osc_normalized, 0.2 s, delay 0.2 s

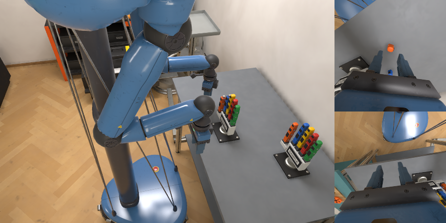R 210 -205 988, 0 0 -100, 0 100 0, 43. L 401 177 882, 4 -3 -100, 60 80 0, 42. Base. Camera -36 -731 1770, 15 68 -72, 98 -22 1

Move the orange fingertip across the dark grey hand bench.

[0.000, 0.000, 0.000, 0.000, 0.000, 0.000, 0.10, 0.002, -0.005, -0.007, 0.004, 0.001, -0.009, 0.11, 0.000, 0.000, 0.000]
